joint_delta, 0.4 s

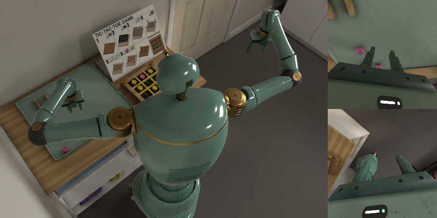R joints 97 82 -60 97 -157 160 -46, 405 -510 294, 1 0 -100, -17 -99 0, 75. L joints 107 93 -109 119 112 -95 62, 363 453 84, 0 0 -100, 12 -99 0, 41. Torso joints 278. Base. Camera -499 257 1386, 50 -17 -85, -23 -97 5

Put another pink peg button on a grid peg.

R516500491500487517485500 L513615497477497484336500 T497 B500500500
